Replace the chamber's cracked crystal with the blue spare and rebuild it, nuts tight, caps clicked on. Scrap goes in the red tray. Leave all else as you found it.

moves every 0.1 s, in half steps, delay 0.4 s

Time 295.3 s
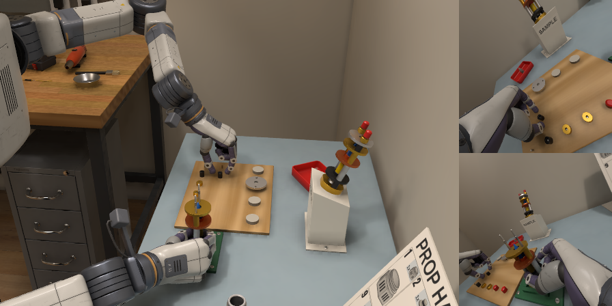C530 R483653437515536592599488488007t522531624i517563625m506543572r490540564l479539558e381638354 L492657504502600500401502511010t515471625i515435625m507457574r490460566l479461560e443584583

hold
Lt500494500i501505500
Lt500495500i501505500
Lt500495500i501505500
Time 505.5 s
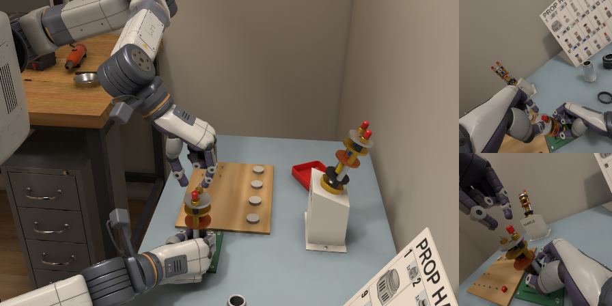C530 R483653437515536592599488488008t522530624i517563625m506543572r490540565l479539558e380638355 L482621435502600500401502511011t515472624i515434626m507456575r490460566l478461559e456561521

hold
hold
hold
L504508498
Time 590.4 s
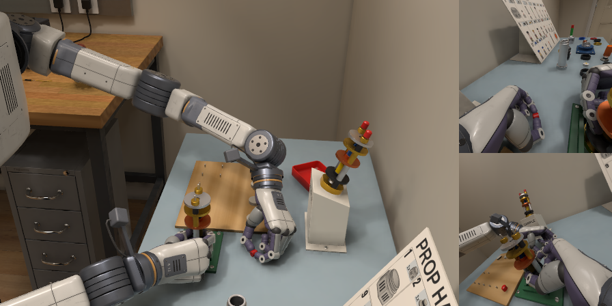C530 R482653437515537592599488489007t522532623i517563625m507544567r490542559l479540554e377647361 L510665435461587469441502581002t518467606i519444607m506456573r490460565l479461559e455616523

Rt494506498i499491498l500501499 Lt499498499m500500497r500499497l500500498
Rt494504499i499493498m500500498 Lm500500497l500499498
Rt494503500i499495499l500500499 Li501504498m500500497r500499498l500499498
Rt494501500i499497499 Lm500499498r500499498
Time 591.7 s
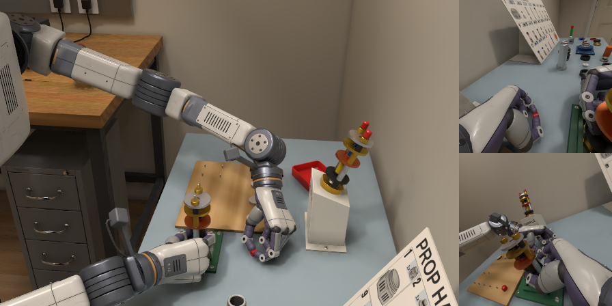C530 R482653437515537592599488489006t522532623i517563625m507544568r490542560l479540554e377647361 L510663435461587469441502581001t517466606i519444608m506455565r490458557l478459552e455615524

Rt495508498i500490497m500500497r500501497l500501498 L503482501
Rt494506499i499492498m500500497l500501498 L502472499
Rt494504499i499494499r499501498 L502462499
Rt494501499i499497499m500501499 L499452498
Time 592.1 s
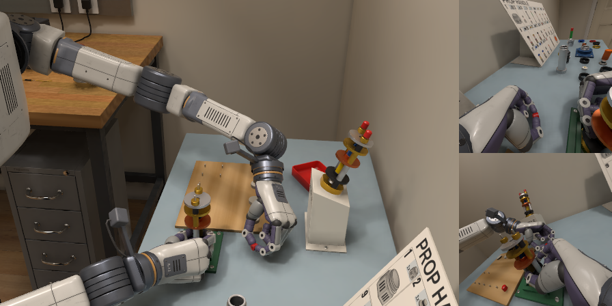C530 R482653437515536592599488489006t522532623i517564625m507544567r490541560l479540554e377647361 L510660435461587469441502581001t518466606i519444608m506456567r490458560l479460554e456614524

Rt494500500i499498500m500500501r499500500 L497442499
Rt494499500i498499500m500500502r500500502l501499502 L493432499504500498500e511460521
Rt494500500i498498500m500500503r500499503 L487422497508502489500e514446527
Rt494501500i499497499r500500502 L482420496513504478500
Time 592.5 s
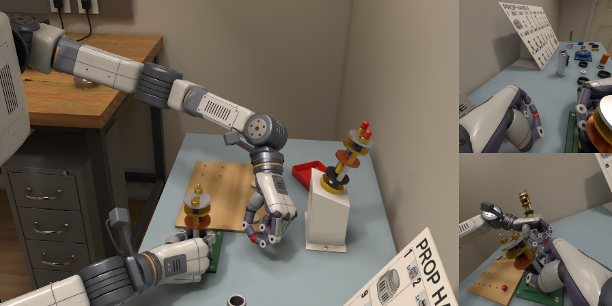C530 R482653437515537592599488489006t522533624i517563625m507544564r490542557l478541552e377647361 L510653435461587469441503581001t518466606i519444608m506456567r490458560l479460554e457611527

Rt494500500i498499499m500500501 L478428496520504465500
Rt494499501i498499500m500500501r500500501l500500501 L475436495525506456500m500500501l500500501
Rt494500500m500499502 L475450495526506453500t500497499i501504499
Rt494504499i499494499m500500501 L476460492527508452500m500500499r500500499l500500499
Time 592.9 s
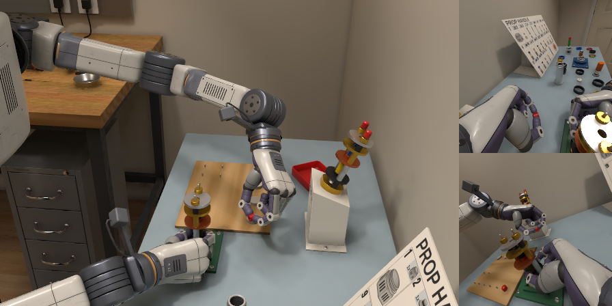C530 R482653437515536592599488489007t522532623i517563625m507544566r490542559l479541553e377647361 L507639435465590472442503581001t518466606i519444608m506456567r490458560l479460554e459601532

Rm500500498r500500498l500500499 L477468494527506452500i501505498
Rt494502499i499496499l501501498 L477472494529506451500t500496498m500499498r500500498
Rt494501500i499498500 L477478494529506451500m500499498l500499499
Rt494499500i499499500m500500501r500500501l501500500 L477482494529508451500r499499499l500499499e494442480
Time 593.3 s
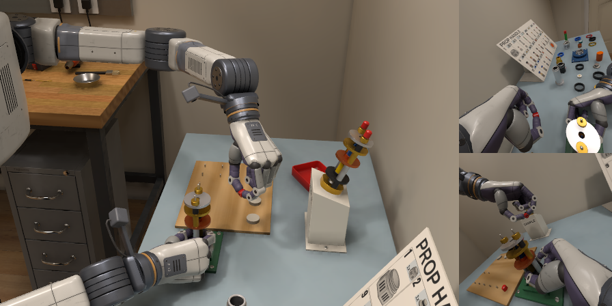C530 R482653437515536592599488489006t522532624i517563625m507544568r490542560l478540555e377647361 L503627435494599489446506584001t518466606i519444608m506456568r490458560l479460555e460588535

Ri498500500l500499502 L475486495529508451500
Rt494498500m500500503r500500502 L476488497529506451500
Ri498501500m500500503r500499502l500499502 L475494495527506452500
Ri498500500r500499503l501499502 L475498495526506453500
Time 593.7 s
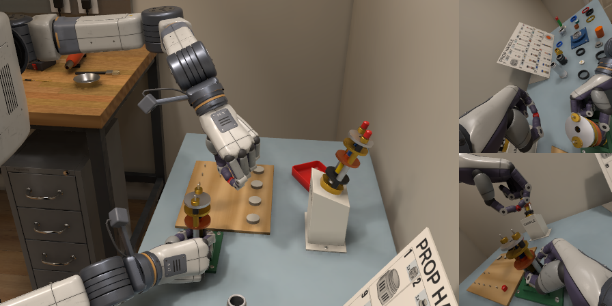C530 R482653437515536592599488489007t522532624i517563625m507544566r490542558l479541553e377647361 L499621434527596508452506588001t518466606i519444608m506455565r490458558l478459553e460577533

Rt494502500i499497499r500500501l501500501 L478504496526506458500
Rt494506499i499493498m500500498r500501499l501501499 L479506497523506461500
Rt495510498i500489497m500500497r500500497l501501498 L479512497519504468500r500500499
Rr500500497l500501498 L479516497516504474500t500498499i500503499r501500500
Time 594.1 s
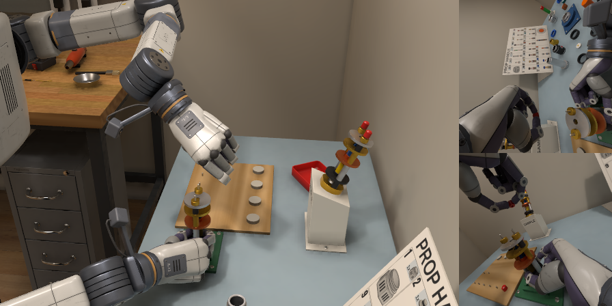C530 R482653437515537592599488489007t522532623i517563625m507544569r490541561l478540555e377647361 L494618434558578523458504591001t518466606i519444608m506455565r490458558l478459553e458569527

Rt494507498i499491498m500500497r500501497l500500498 L478524500512502480500m500501502r500501501l501501501e494494471
Rt494504499i499494499m500500497r500501497l500500498 L478530500508502489500r500501502
Rt494501499i499496499l500501498 L482532500504500495500l501501502
Rt494500500i499498500m500500499r500500499l500501499 L488532499m500500502
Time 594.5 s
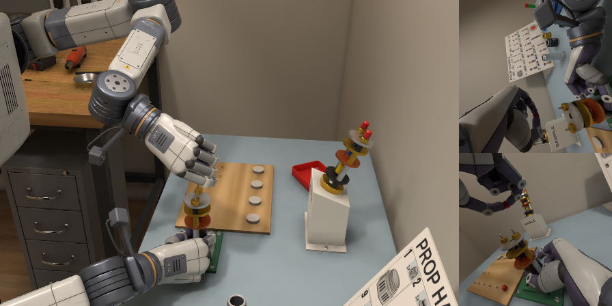C530 R482653437515537592599488489006t522533624i517563625m507544567r490541560l479540554e377647361 L490618434576557531462501592001t518466606i519444608m506455565r490458558l478459553e457567520

Rt493499500i498499500m500500502r500500501l500500501 L496524500
Rt494498500m500500503r500500503l501499502 L500516500
Ri498500500m500500504r500499504l501499503
Ri498501500m500500504l501499503
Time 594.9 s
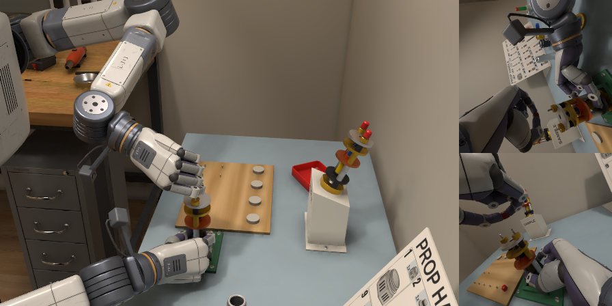C530 R482653437515537592599488489006t522533624i517563625m507544564r490542557l478541552e377647361 L485622434581550532463499593001t518466606i518444609m506456567r490459559l479460554e457567517

Rt494498501r500499503
Rt494500501i498499500m500500502l500500502
Rt494504500i499495499m500499500r499500500l500500501
Rt494505498i499493498m500500497r500501497l500501498 L503504496494500501500
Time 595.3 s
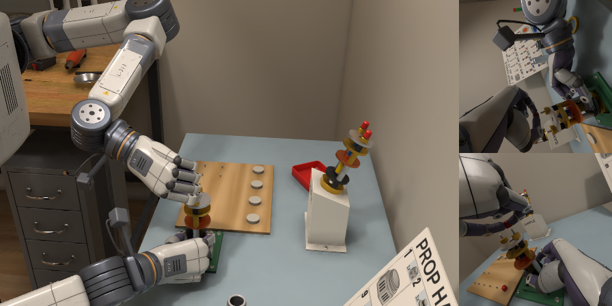C530 R482653437515537592599488489007t522532623i517563625m507544568r490541560l479540554e377647361 L484625435581549533463499593001t518466606i518444609m506456568r490459560l479460554e457569516

Rt494502499i499495499r500500497 L500504496487500500500
Rt494501499i499497499m500500497r500500497 L500506496488500499500
Rt494500500i499499500m500500499r500501499 L502506499493500499500
Rt494499500i498499500m500500501
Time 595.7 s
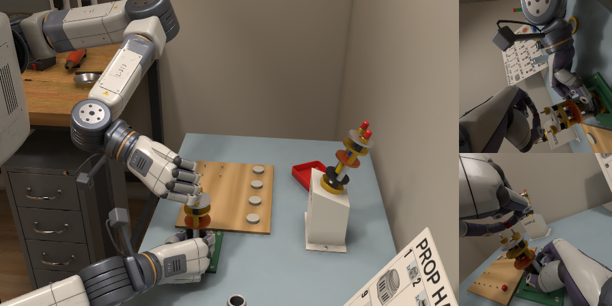C530 R482653437515536592599488489006t522532624i517564625m507543569r490541561l479540556e377647361 L484625434580550532463500593001t518466606i518444609m506456568r490459560l479460554e457569516

Rt494502500i499497500r500500501
Rt494504499i499495499m500501500r499500500
Rt494503500m500501498r500500499l500500499
Rt494501500i499497499
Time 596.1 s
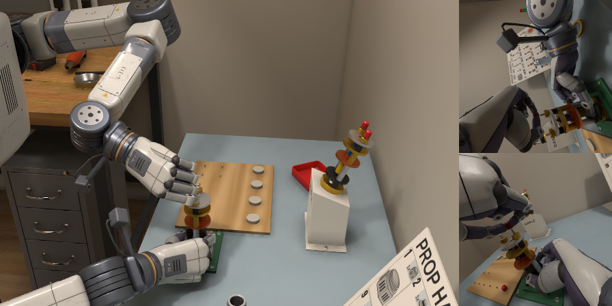C530 R482653437515537592599488489007t522532623i518563625m507544566r490542559l479541554e377647361 L484626434581551529463506593001t518466606i518444609m506456568r490459560l479460554e457571517

Rt493499500i498499500m500499500
Ri498500500m500499502r500500501l501499501
Rt493498500m500499503r500499503l501499502 L506504499
Ri498501500m500500503l501499503 L506506499
Rm500500503r500499503 L504508500
Rt494499500i498499500 L504510498
Rt494503499i499495499m499500500r499500500 L504510498
Rt494507498i499491498m500500497r500501498l500501498 L504508498
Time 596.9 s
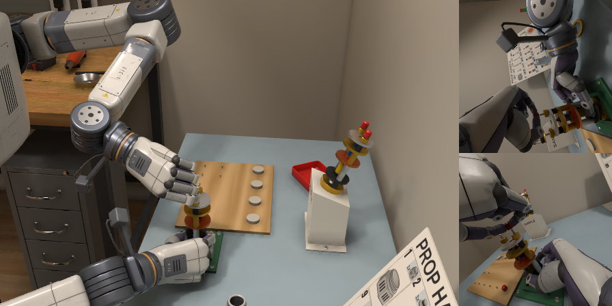C530 R482653437515537592599488489007t522532623i517563625m507544568r490541560l479540555e377647361 L484626434581551529463506593001t518466606i518444609m506456568r490459560l479460554e458571517

Rr500500497 L504506498
Rm500500497r500500497
Rt494505499i499494498m500500497r500501497l500501498
Rt494502500i499496499m500500497l500501498
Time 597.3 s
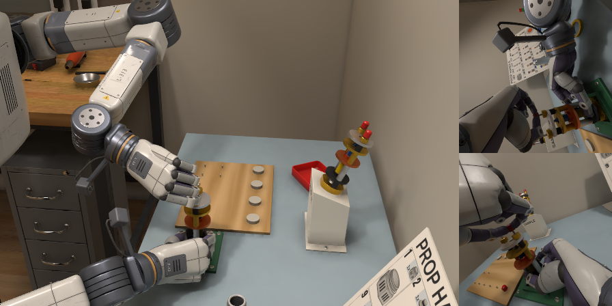C530 R482653437515537592599488489007t522532623i517563625m506544570r490541562l479540556e377647361 L484627434581551529463506593001t518466606i518444609m506456568r490459560l479460554e458572517

Rt494501500i499498499m500501498
Rt494499500i498499500m500500501r499500500l500499500 Li501503498r500500501
Rt494498500i498500500m500500503r500500502l500499502 Lt500499500i500502499
Rt494500500i499498500m500500504r500499503 Lt500501500i500499500r500500499
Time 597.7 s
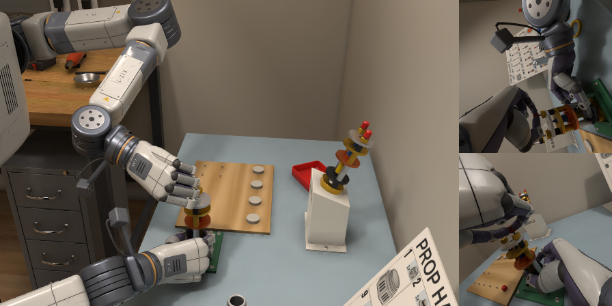C530 R482653437515537592599488489006t521532623i517563625m506544566r490541558l478541553e377647361 L484627434581551529463506593001t518466606i518444609m506456568r490459560l479460554e458572517

Rt494503500i499495499m500500501r500500501 Lt500503500i499497500r500500499
Rt494505499i499493498m500500499r500501499l501500499 Lt500505501i499495500
Rt494504499i499494499m500500497r500501498l501501498 Lt500508501i499491499m500500502r500500502l500500502
Rt494502499i499496499r500501498 Lt500504500m500501503r500501504l500501502
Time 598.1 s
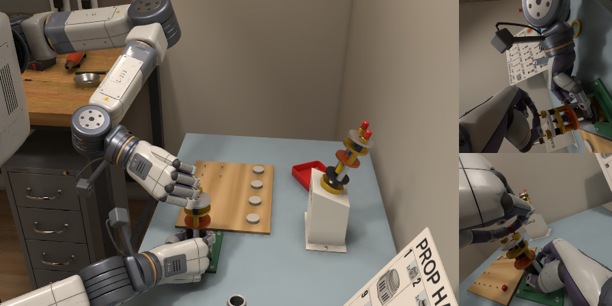C530 R482653437515537592599488489007t521532623i517564625m506544567r490542559l478540554e377647361 L484627434581551529463506593001t518466606i519444608m506456568r490459560l479460555e458572517

Rt494500500i499497500 Lt500500499i500496499m500500505r500501505l500501503
Rt494499500i498499500m500500501r500500501l500500501 Li500499500r500501503l500501503
Rm500500502r500499502l500499502 L504500500r500500502
Rt494498500i498500500m500500503r500499503 L504494500m500500501r500500502
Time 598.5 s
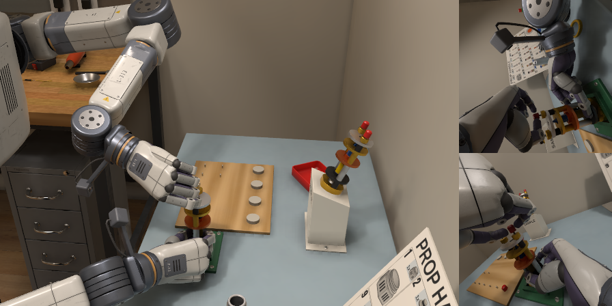C530 R482653437515536592599488489006t522532624i517563625m506544566r490542558l479541553e377647361 L484627434581551529463506593011t518473607i518437608m506456569r490459561l479460555e458572517

Ri498501500m500500503r500499503l500499502 L504486500m500500501
Rm500500503l500499502 L502480499l501500501e496480502
Rm500500503r500499502l500499502 L502482499
Rt494502500i499497499 L504486498
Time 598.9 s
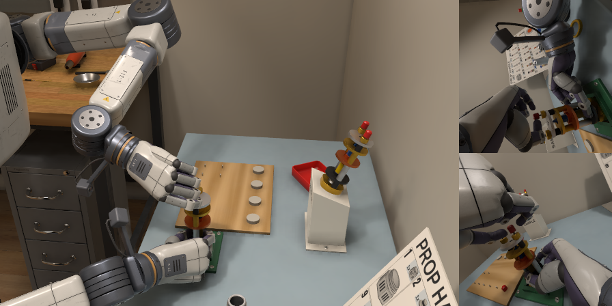C530 R482653437515536592599488489007t522532623i517563625m506544566r490542559l479541554e377647361 L484627434581551529463506593011t518471606i518435608m506456573r490460565l478461559e458572517

Rt494506499i499493498m500500499r500500499l501501499 L505486497
Rt495510498i500489497m500500497r500500497l501501498 L505480497497500504500
L505478497491500509500
Rt495507498i500490498m500500497r500500497l500501498 L505478497485502514500
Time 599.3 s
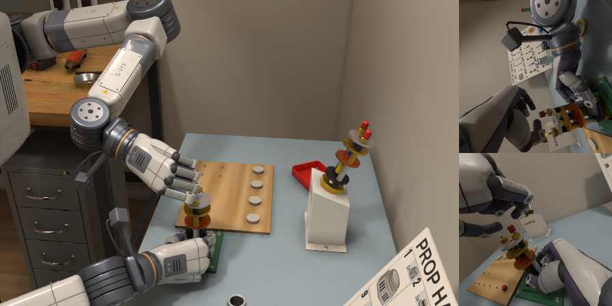C530 R482653437515536592599488489007t522532623i517564625m506544570r490541562l478539556e377647361 L484623434581551529463506593010t518471606i518434608m506456574r490460566l479461560e457569517

Rt494504498i499493498m500500497r500501497l500500498 L507482496480502517500
Rt494502499i499496499m500500497l500501498 L507486496475504522500
Rt494500500i499498499m500501498r499501499 L506490495471504526500
Rt494500500i498498500m500500501r499501501 L506490495466504531500e508522550
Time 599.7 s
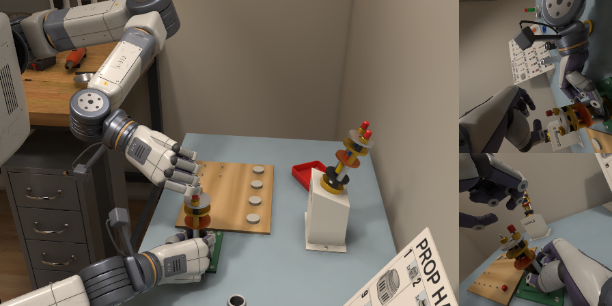C530 R482653437515537592599488489006t522533624i517564625m506544568r490541560l479540555e377647361 L484619433579555527463508592010t518471606i518434608m506456574r490460566l479461560e457568521

Rt494501500i499497500l500499501 L508492494464504532500e506524551
Rt494504499i499493499m500500501 L509492495464504532500
Rt494503500i499495499m500500499r500500499l500500499 L509496495464504532500
Rt494501500i499497499l500501499 L509498495463504532500
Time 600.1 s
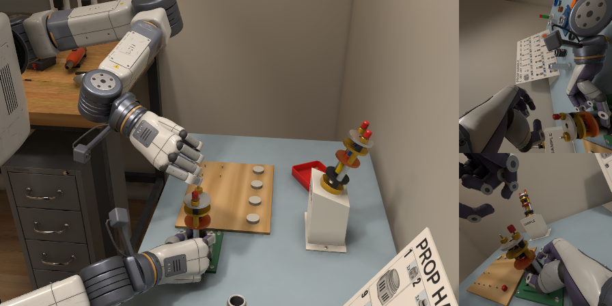C530 R482653437515537592599488489006t522532623i517563625m506544564r490542557l479541552e377647361 L484616432570571514463519591010t518471606i518434608m506456574r490460566l479461560e459571529

Rt494500500i498499499m500500501r501500500l501500500 L509500495464504530500
Rt493499500i498499500m500500502r500500502l501499502 L509500495467504528500
Rt493498500i498500500m500500503r500499503l501499503 L509502495471504526500
Rt493499500i498498500m500500503 L508504494475504522500
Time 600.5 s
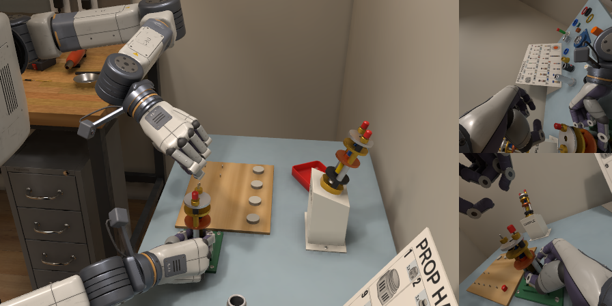C530 R482653437515536592599488489006t522532624i517563625m506544565r490542558l478541553e377647361 L484615430553585492459533585010t518471606i518434608m506456574r490460566l479461560e460578539

Rt494499500i498499500 L508506494479502520500e497524517
Rt494498500i498500500r500500501l500500501 L505506493483502515500
Rm500500501r500500501 L505506493489500510500
Ri498501500m500499502r500500502l500500501 L503508492492500506500
